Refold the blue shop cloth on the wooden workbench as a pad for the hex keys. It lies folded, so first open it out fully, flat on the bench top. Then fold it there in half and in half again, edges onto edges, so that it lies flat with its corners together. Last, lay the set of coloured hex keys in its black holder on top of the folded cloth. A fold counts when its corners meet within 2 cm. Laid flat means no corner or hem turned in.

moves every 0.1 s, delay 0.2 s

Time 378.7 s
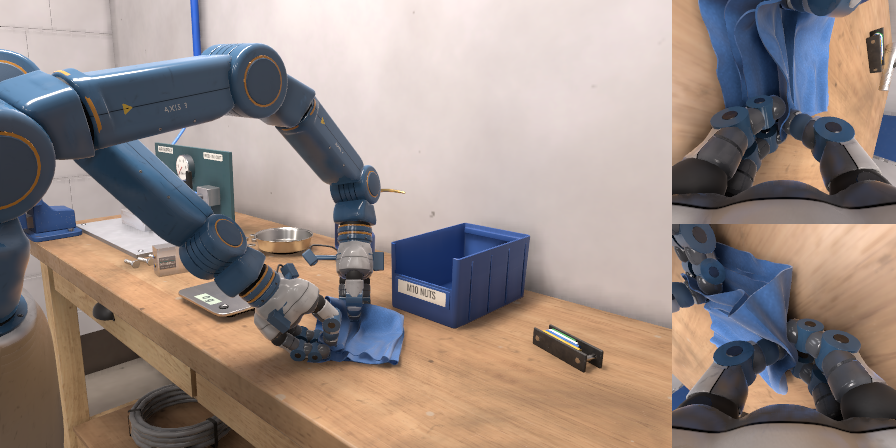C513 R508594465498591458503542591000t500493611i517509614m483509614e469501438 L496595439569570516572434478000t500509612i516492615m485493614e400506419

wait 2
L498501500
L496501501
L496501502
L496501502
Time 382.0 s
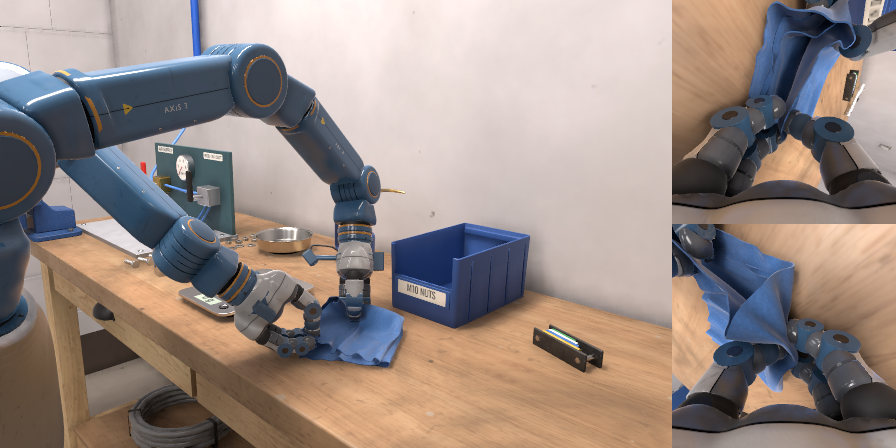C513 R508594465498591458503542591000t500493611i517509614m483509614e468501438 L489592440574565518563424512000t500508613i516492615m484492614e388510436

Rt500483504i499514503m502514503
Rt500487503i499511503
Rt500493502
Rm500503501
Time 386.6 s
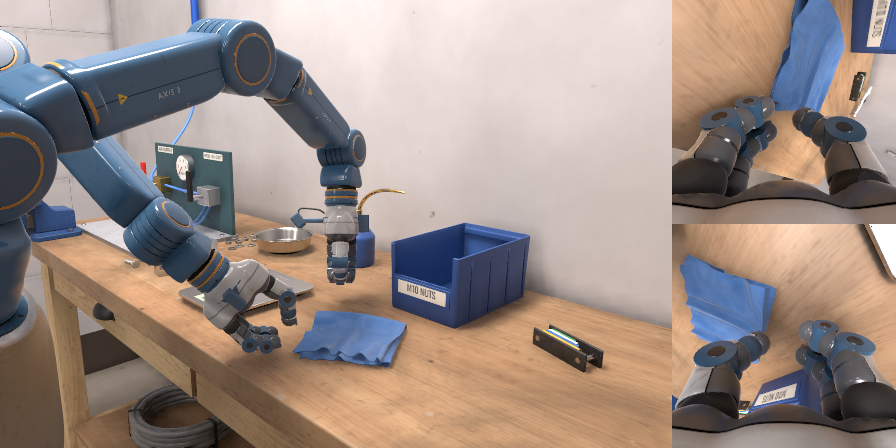C513 R502582482499597474503526596025t500475616i515523617m485523618e465493439 L477586437566573520571431518015t500520616i515482617m485482617e386492433

hold
hold
hold
hold
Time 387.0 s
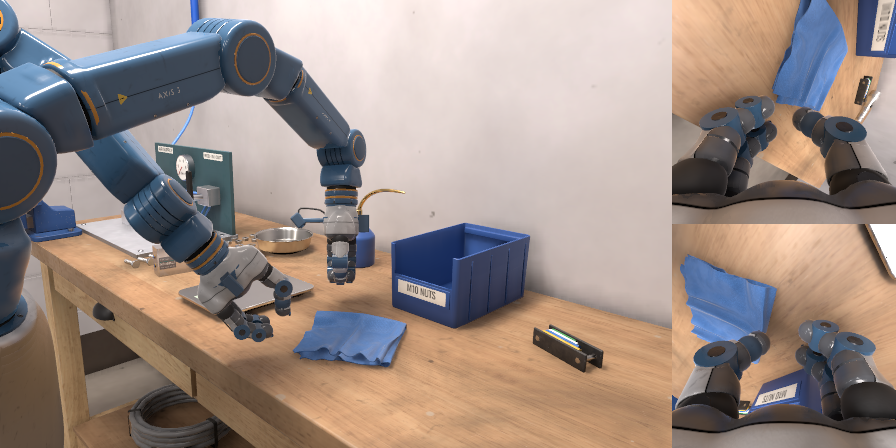C513 R502582482499597474503526596025t500475616i515523617m485523618e465493439 L476584437561576520574435520015t500520616i515482617m485482617e387488429

Le497503506
Le492510515
Le488514520
Le487517521
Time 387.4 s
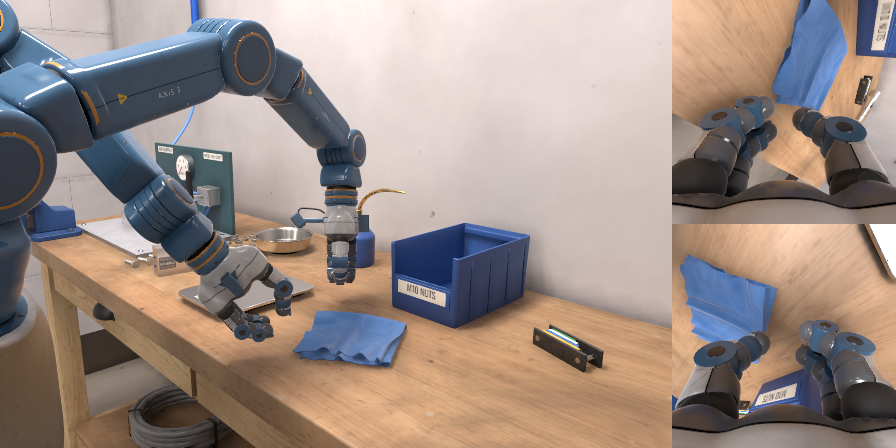C513 R502582482499597474503526596025t500475616i515523617m485523618e465493439 L476584437561576520574436520015t500520616i515482617m485482617e386490432

Lt500501500i500498500m500499500e488520520
L500499500501501501500t500504500i500496500m500496500
R500500499 L501499500503504502500
R500500498501501499500 L502498499506508502500
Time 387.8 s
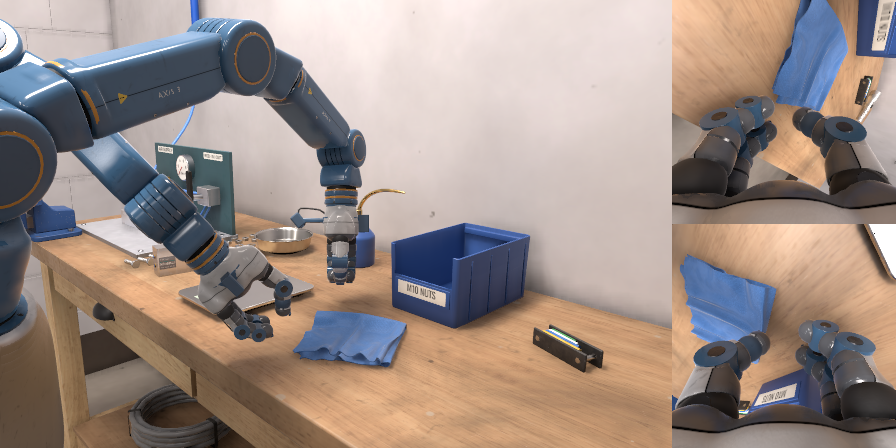C513 R502582482499597474503526596025t500475616i515523617m485523618e465493439 L476584437561577520574436520016t500520616i515481617m485481617e382496439

R499500497 L502498498509510503500
L503498498510512505500
R499499498 L503498499511514505500
R500500498501501500500 L503497499511514505500
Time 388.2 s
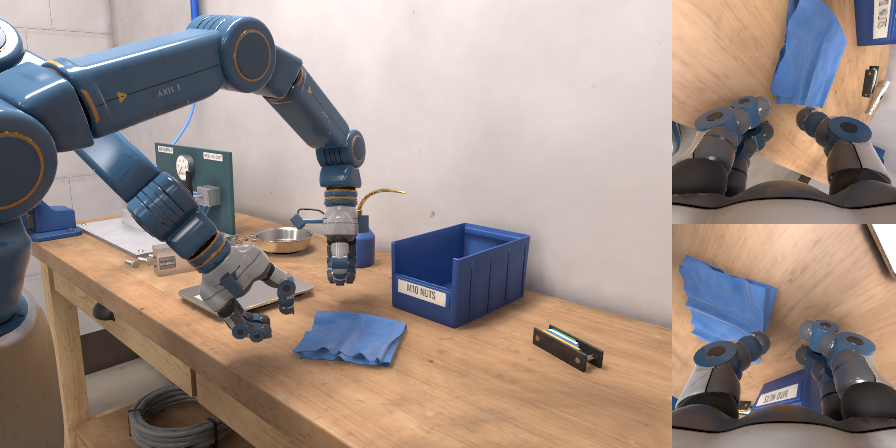C513 R502582481500597475504525597025t500475616i515523617m485523618e465491438 L477583437560577520578438503023t500523616i515478617m485478617e385493435

R499500498 L503498499511514505500
R498500497501501499500 L503498498511514505500
R499500497 L503498499511513505500
R499500497501500500500 L503498499511513505500
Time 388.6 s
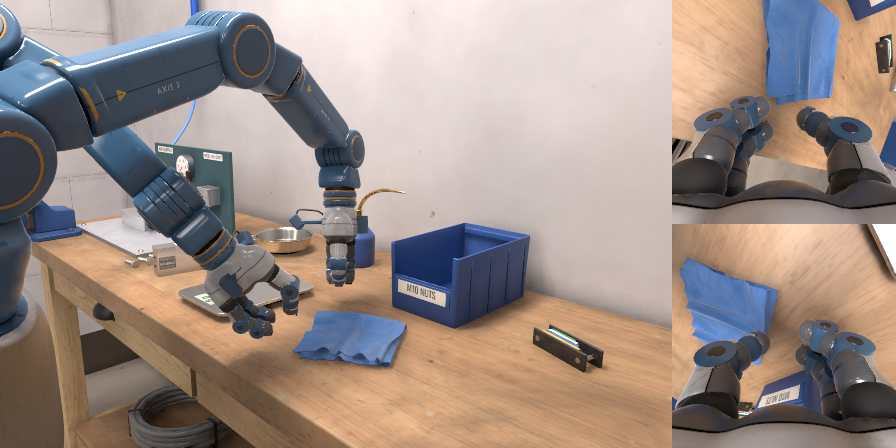C513 R501582480500597476505524597025t500475616i515523617m485523618e465490438 L478582436559578521581446476023t500524616i515478617m485478617e388489430

R499500497502501499500 L503498499511514505500
R498500497 L503498498511514505500
R498499497501501499500 L502498499511514505500t500501500i500498500m500499500
R498500497502501499500 L503498499511514505500t500504500i500496500m500496500
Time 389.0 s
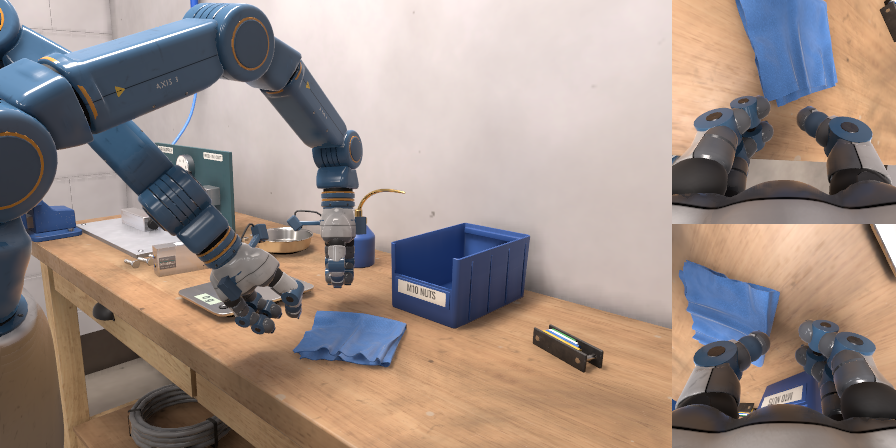C513 R501582479501597478507522597025t500475616i515523617m485523618e464487437 L479582436557579522576459450023t500524616i515478617m485478617e391487425

R498501496 L503498499511514505500
R498500496502501500500 L503499498510514506500
R498500496502502499500 L503500499510514506500
R498501496 L503500498510514506500
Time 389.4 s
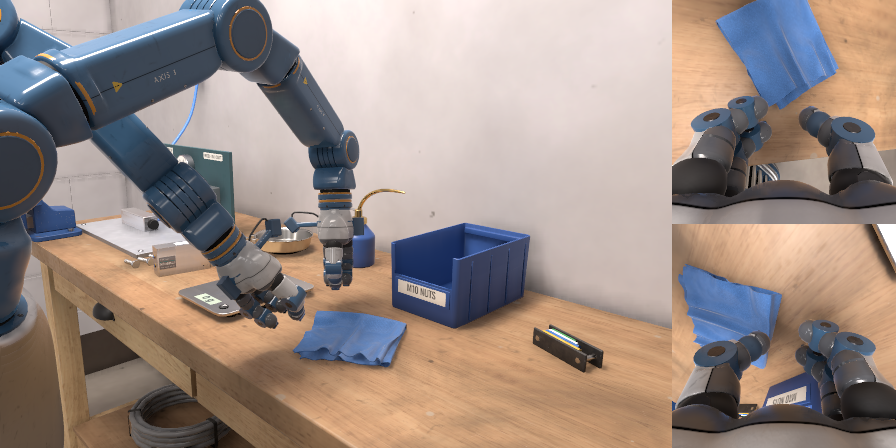C513 R500583477502598480508520598025t500475616i515523617m485523618e464484435 L481581435556580523565475429029t500527616i515475617m485475617e392487421

R497501496502501499500 L503499498510514505500
R497501495502501499500 L503499499510515505500
R498501495502501499500 L503499499510515506500
R498501496502502499500 L503500499510514506500
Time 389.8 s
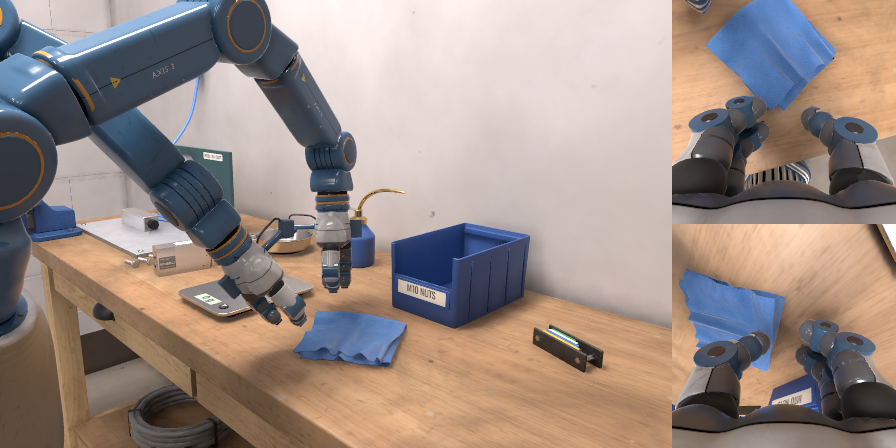C513 R499583476503598483511517598025t500475616i515523617m485523618e464482434 L482581435554581523549492413031t500527616i515474617m485474617e393488421

R497501495502502499500 L503500499510514505500
R497501495502501499500 L503499499510515505500
R498501495502501498500 L502499499511515506500t500501500i500498500m500499500
R498502495502502498500 L503500499511514506500t500503500i500496500m500497500
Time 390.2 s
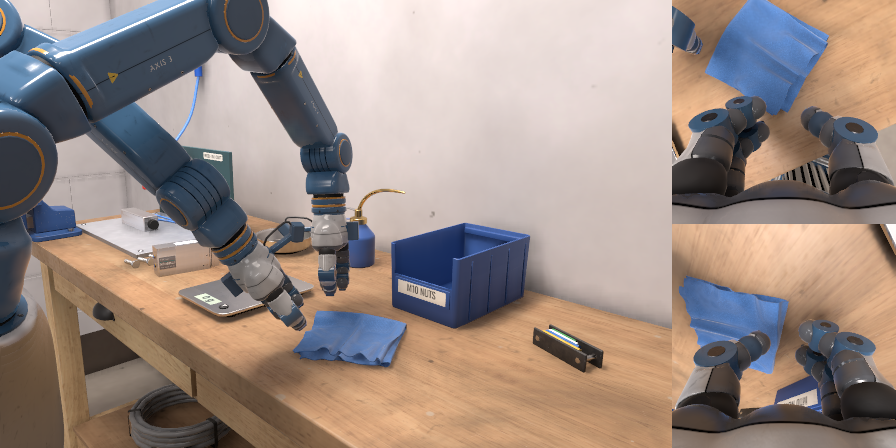C513 R498584474504599486513514598025t500475616i515523617m485523618e463479432 L484581434552582524528510405031t500527616i515474617m485474617e394490422

R497502495502502499500 L504499499510514505500t500503500
R497502495503501499500 L503500498509514505500
R497502495503501499500 L502501499509515506500
R497501495502502499500 L503501499509515506500t500501500
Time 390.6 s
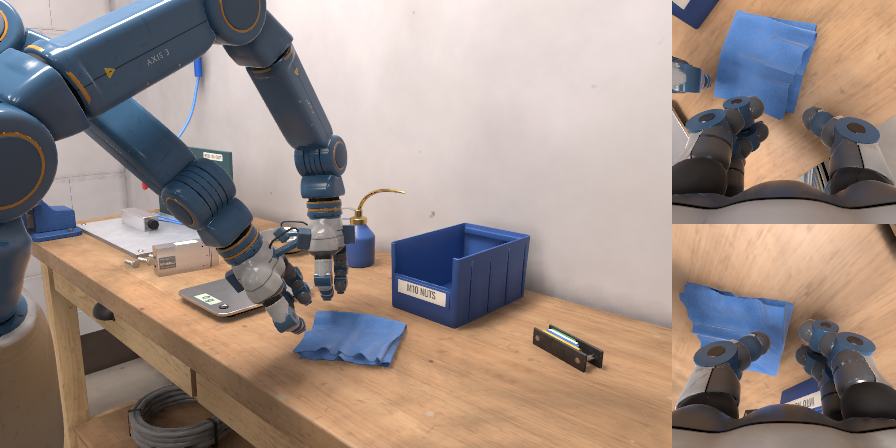C513 R497585472506599489516510598025t500475616i515523617m485523618e463476431 L485581434551582526505527404036t500530616i515471617m485472617e394491421

R498502495502502499500 L503501499509515506500
R498502495502501499500 L503502499509515506500
R498502495502501499500 L503502499509514506500
R497502495502502499500 L503501498509514506500
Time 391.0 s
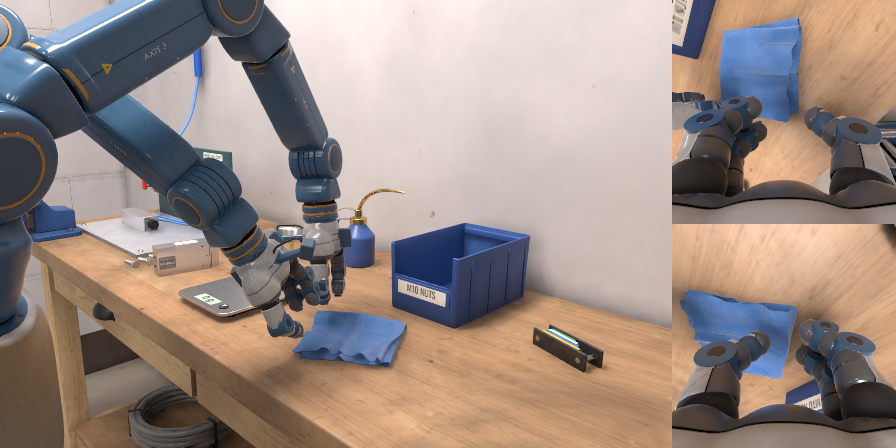C513 R496586469508599492518506598025t500475616i515523617m485523618e462474430 L486581434549583526480540410037t500531616i515470617m485471617e395494422

R498502495502502499500 L503501498509515506500
R498502496502501499500 L503501499509515506500
R498502496501501499500 L503501499509515506500
R498503496501501499500 L503501499510515506500
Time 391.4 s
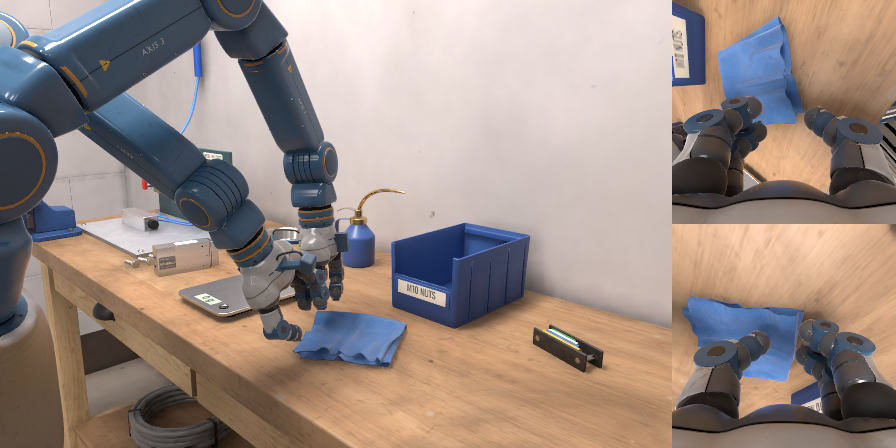C513 R495587468509599495521503598025t500475616i515523617m485523618e462473429 L487582433547584527457548424038t500531616i515470617m485471617e396497422

R498502496502501499500 L503502498509515506500t500501500i500499500m500498500
R498502496502501499500 L504502498509515506500t500504500i500497500m500496500
R498502497 L503502499509515506500
R498502497501501499500 L503502499508515506500
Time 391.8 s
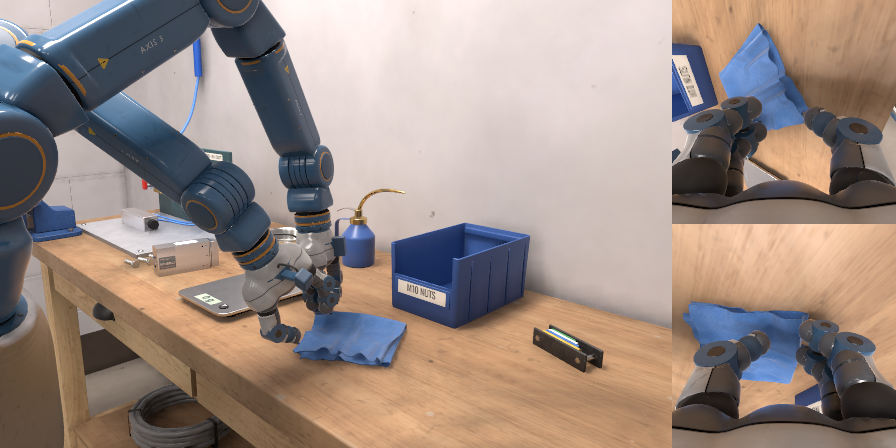C513 R494588466511599497522500597025t500475616i515523617m485523618e461472429 L489583433546585528436553444039t500531616i515470617m485470617e397499421

R499501497 L503502499508515506500t500501500
R499501497501501500500 L503503499508515506500i500499500
R498502497501501500500 L503502499508515506500
R499502497501501499500 L503503499508515507500
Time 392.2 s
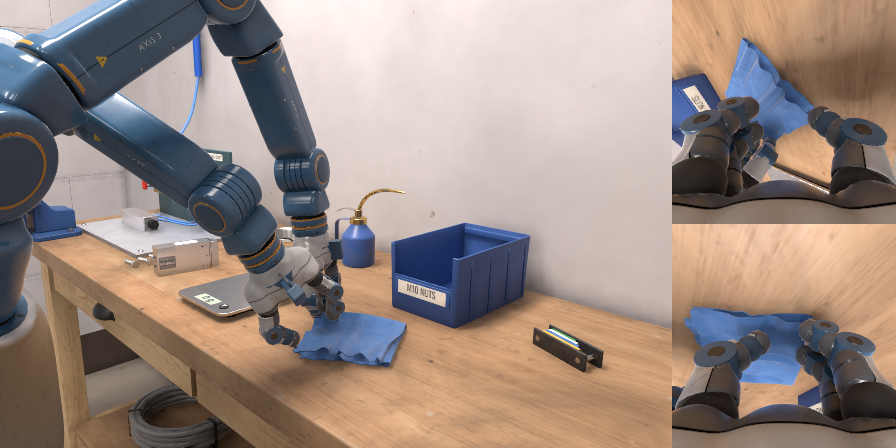C513 R493589465512599499523499597025t500475616i515523617m485523618e461472429 L490584432544585528421552468044t500535616i515468617m485467617e398502421

R499501498501501499500 L503503499508515507500
R498501498 L503503498508515506500
R499501498501500500500 L503503498508515506500
R499501498 L503503499508515506500
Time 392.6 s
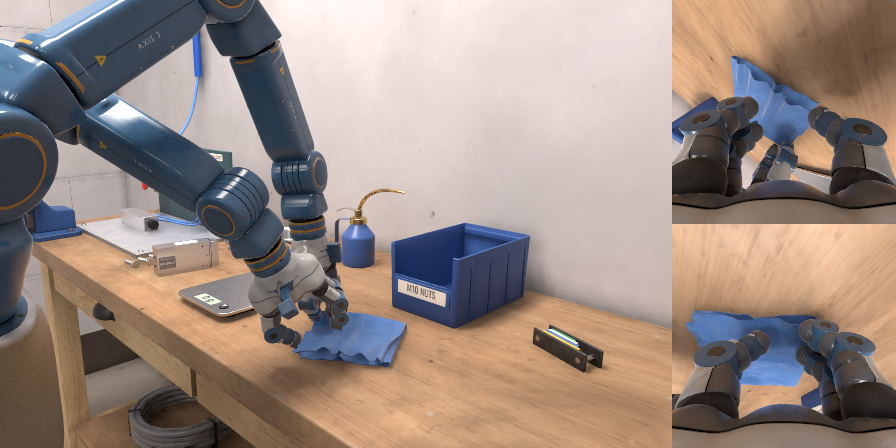C513 R492590464513599500525497597025t500475616i515523617m485523618e460471429 L492585432542586529411545494045t500535616i515467617m485467617e400505419

R499500498501501499500 L503502499508515506500
L502502499508514506500
R499500499 L502503499507513506500
L503502499506510505500
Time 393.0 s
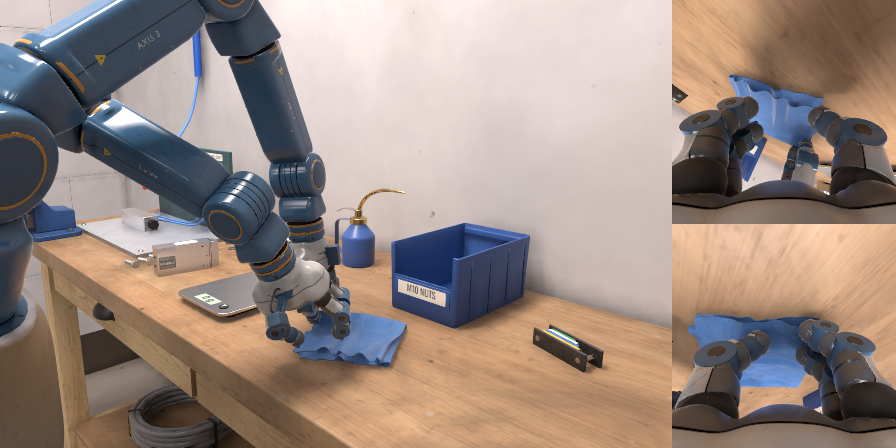C513 R492590463513599501526495597025t500475616i515523617m485523618e460471429 L493587431541586530409536521045t500535616i515467617m485467617e401508418

R500501499 L502501499504507503500
R500500499501500500500 L500501499502504501500
hold
L500499500
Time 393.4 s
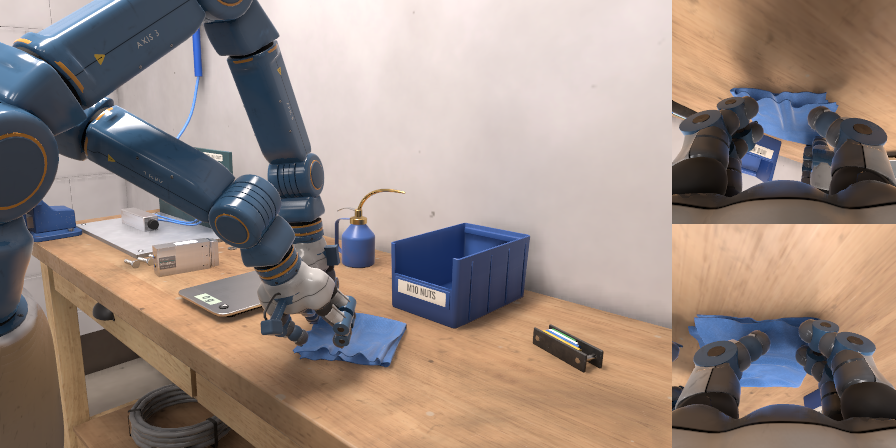C513 R492591463513599502526495597025t500475616i515523617m485523618e460471429 L494588431540586531411528536045t500535616i515467617m485467617e402510417

R500500500
hold
R500504500 L501504500
R500509501 L503509502e499518504
R501511501 L503509502e498520506
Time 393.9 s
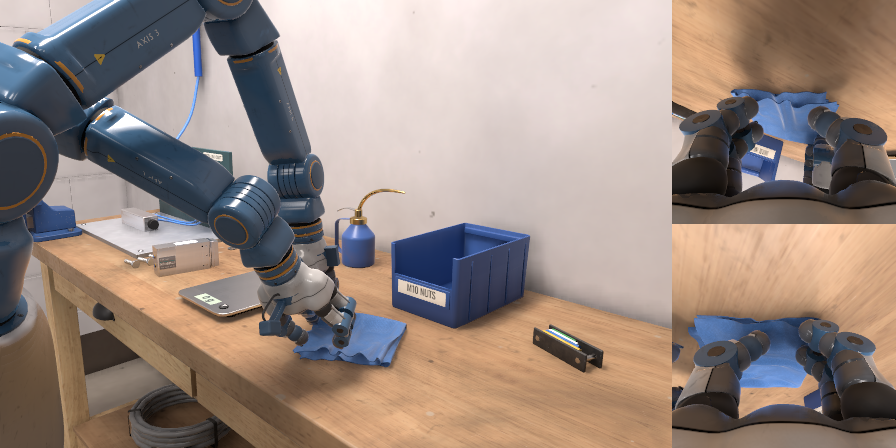C513 R492591463513599502526494596025t500475616i515523617m485523618e460471429 L494588431540586531411528536045t500535616i515467617m485467617e402510417

R501510501 L501505503e499510503
R500506500 Le500503501
R500502499 L500500499
hold
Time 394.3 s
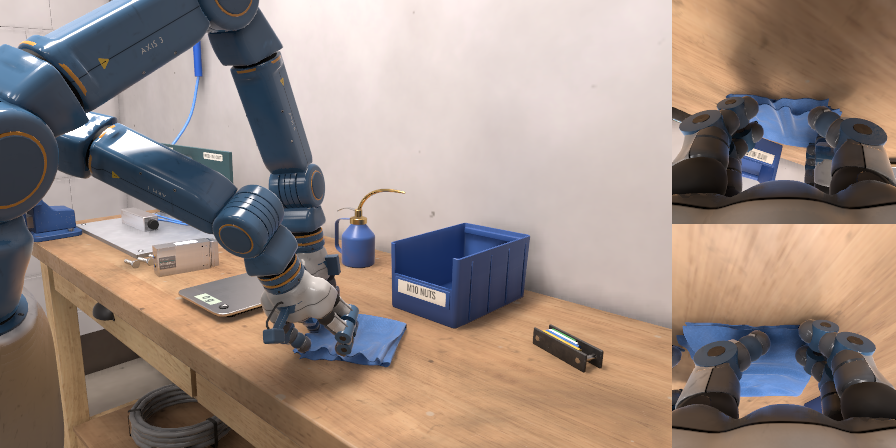C513 R492595463513599502526495597025t500475616i515523617m485523618e461475431 L495591432540586531411528536045t500535616i515467617m485467617e401516418

hold
Rt500500501
R500501499
R500502499
R500503500
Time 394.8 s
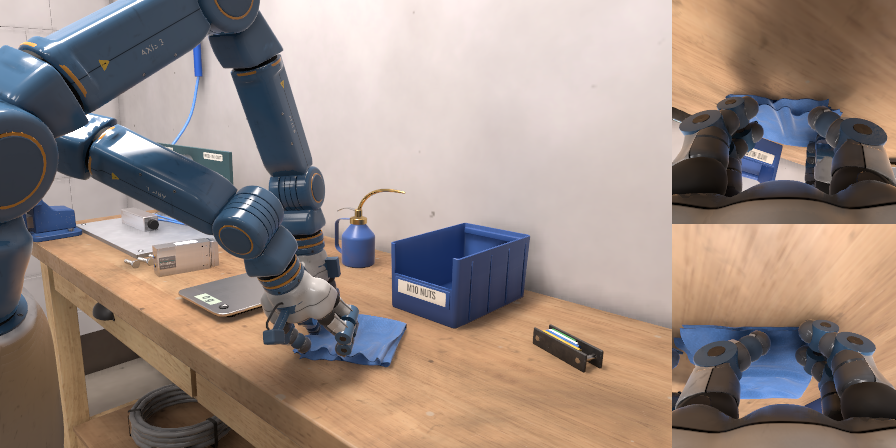C513 R492595463513599502526494596025t500476616i515523617m485523618e461475431 L495591432540586531411528536045t500535616i515467617m485467617e401516418

R500500500
hold
R500501500500500500500
R500500500t500499500
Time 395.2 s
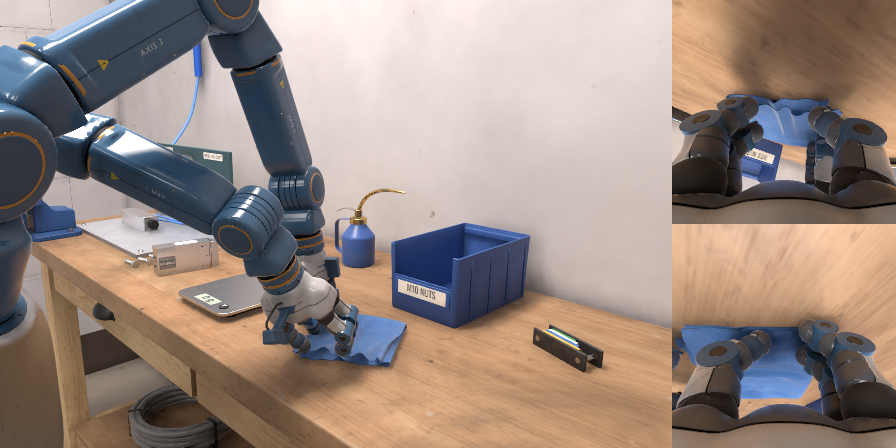C513 R492595463513599502526495596024t500476616i515523617m485523618e461474431 L495591432540586531411528536045t500535616i515467617m485467617e401516418

hold
Rt500498500
hold
L500501500
hold
Rt500499501 L500502499
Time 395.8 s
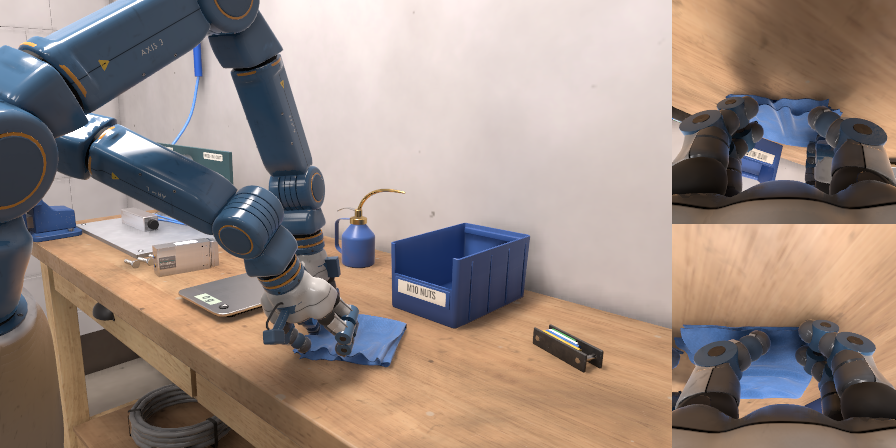C513 R492595463513599502526495597025t500475616i515523617m485523618e461475431 L495591432540586531411528536045t500535616i515467617m485467617e401516418

L500502499
L500502500
L500502500
L500502500
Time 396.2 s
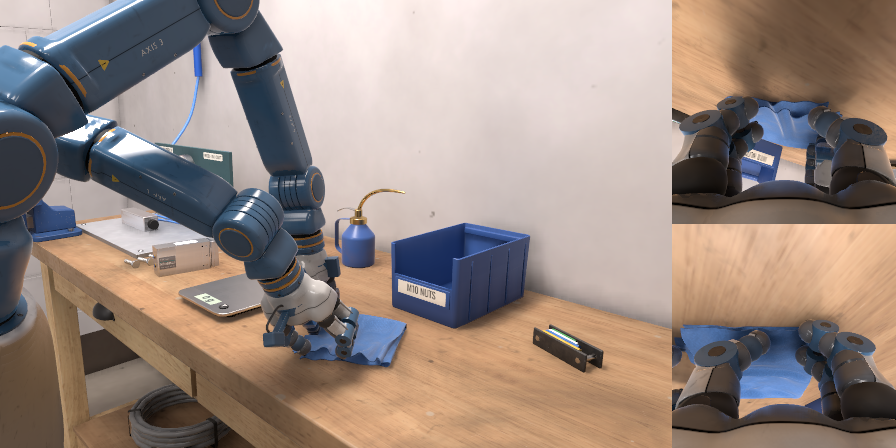C513 R492595463513599502526495597025t500475616i515523617m485523618e461475431 L495592432540586531411528536045t500535616i515467617m485467617e401517418

L500502500
L500502500
L500502500
Rt500499500 L500502499
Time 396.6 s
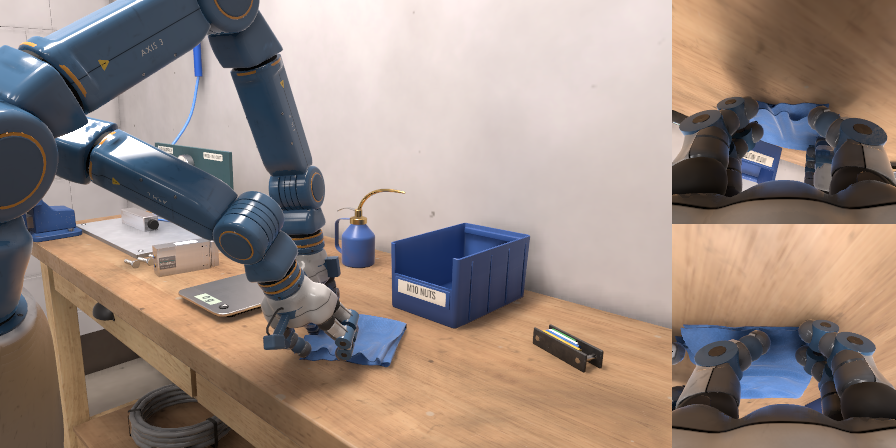C513 R492595463513599502526495597025t500475616i515523617m485523618e461475431 L495593432540586531411528536045t500535616i515467617m485467617e402518418

L500502499
L500502500
Rt500499500 L500503500
Rt500500501
Rt500500501 L500500500
hold
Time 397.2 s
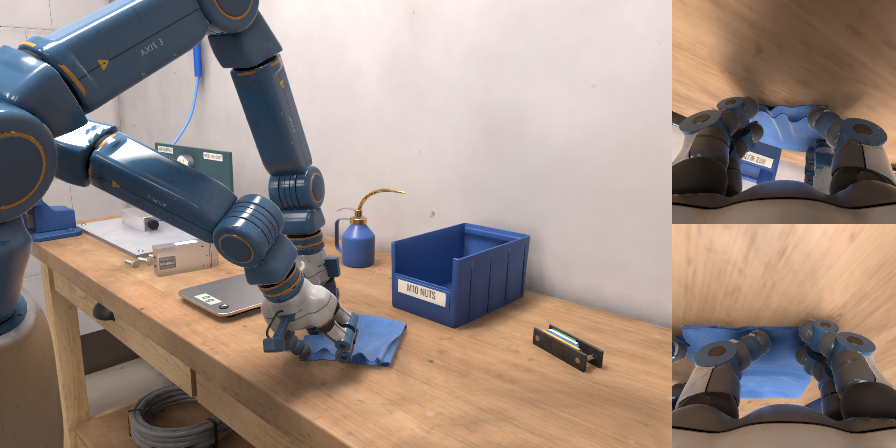C513 R492595463513599502526495597025t500476616i515523617m485523618e461475431 L495594432540586531411528536044t500534616i515467617m485467617e402518418

R500500500t500499500
hold
Lt500501500
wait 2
R500501500 L500500499
R500502500t500500499 Lt500501501
R500503500
Lt500501501
Rt500500501
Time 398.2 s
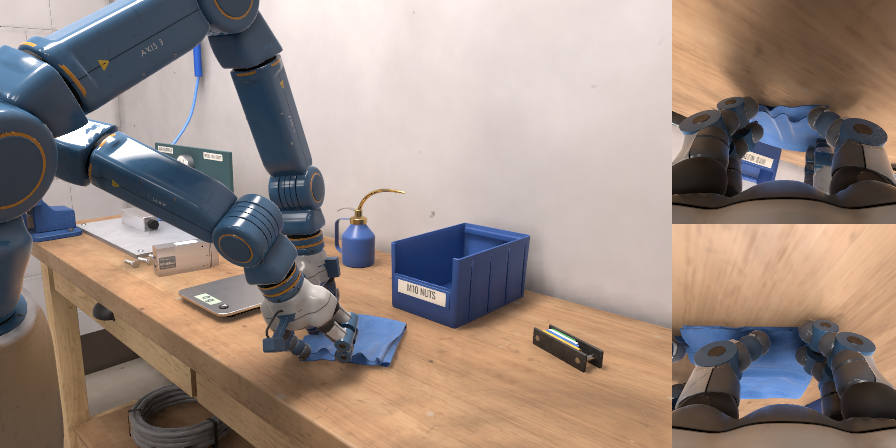C513 R492596463513599502526495597025t500476615i515523617m485523618e461475432 L495594432540586531411528536045t500534616i515467617m485467617e402518418

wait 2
Rt500499501
Rt500499501 L500499501t500502500
L500497501
L501496501t500501499
Rt500499501 L501497502t500499499e499502503
Lt500499500e497504505
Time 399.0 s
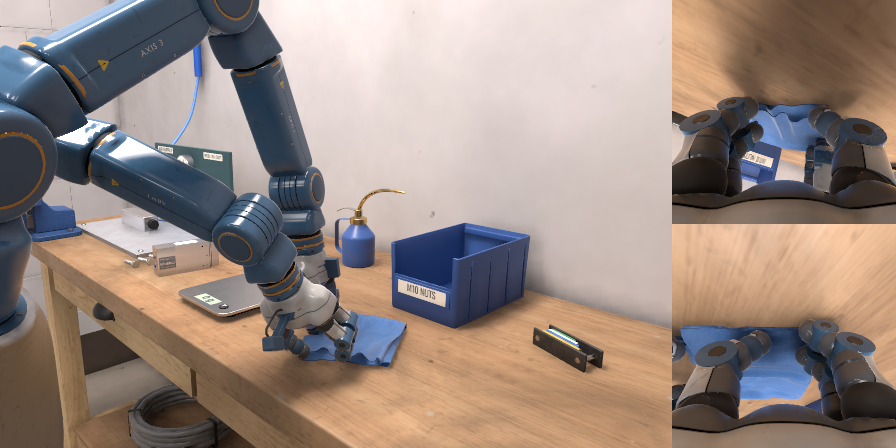C513 R492596463513599501526495597025t500476616i515523617m485523618e461475432 L495593432540586531411528536046t500536616i515467617m485467617e401517418

L500502502t500499500
L500503501
L500504500
Rt500498501
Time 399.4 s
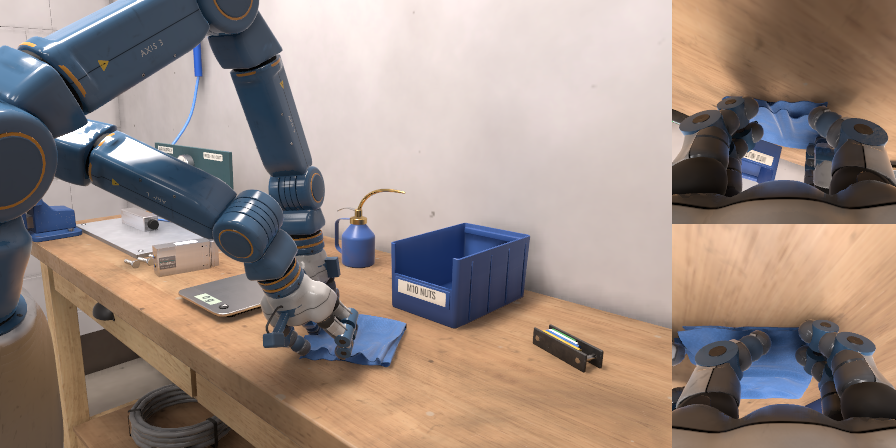C513 R492596463513599501526495597025t500476616i515523617m485523618e461475431 L495593433540586531411528536045t500535616i515467617m485467617e401519419

L501501500
hold
hold
L500501500
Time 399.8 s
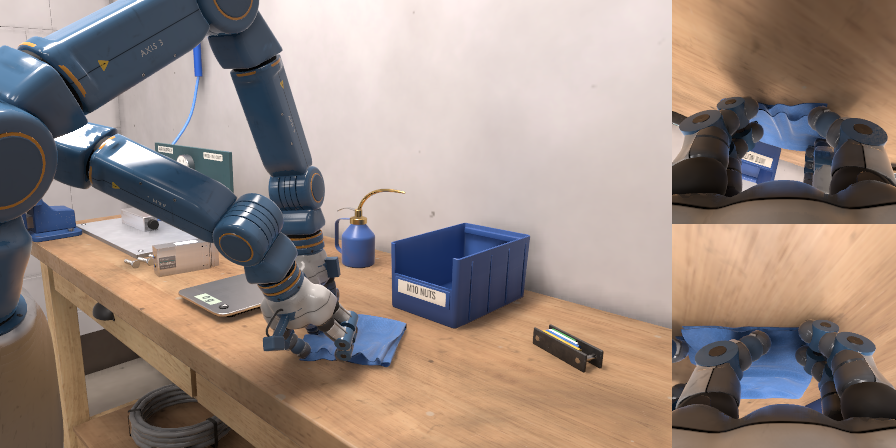C513 R492596463513599501526495597025t500476616i515523617m485523618e461475431 L495594433540586531411528536045t500535616i515467617m485467617e401519419

hold
hold
L500501501
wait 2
L500502501
L499502501
L498502502t500501501
L497502502t500502501
